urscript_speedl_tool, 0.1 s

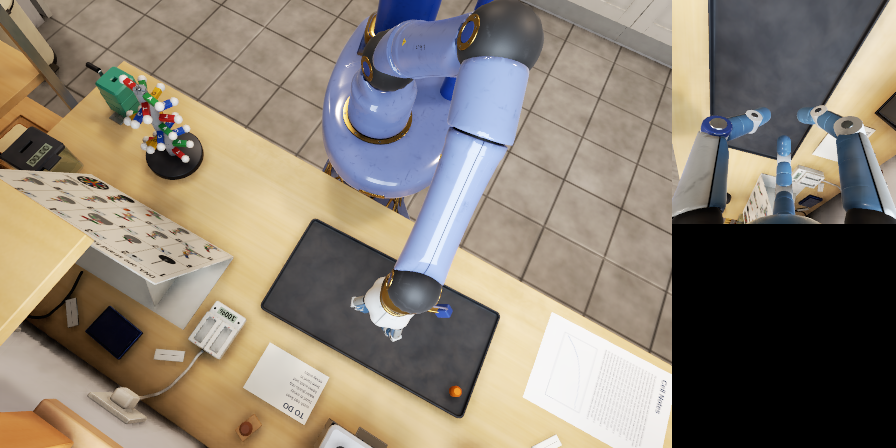R 134 824 157, -3 100 6, -63 2 -78, 36, tips 0 -26 147, 22 13 147, -22 13 147. Base. Camera 961, 5 92 38, 100 -6 0

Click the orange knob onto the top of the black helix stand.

speedl(in_tool([0.236, 0.004, 0.042, -0.01, 0.07, 0.02]), a=5)
rq_move(191)
set_thumb([0.000, 0.000, 0.000])
set_index([0.000, 0.000, 0.000])
set_middle([0.000, 0.000, 0.000])
set_base([0.000, 0.000, 0.00])
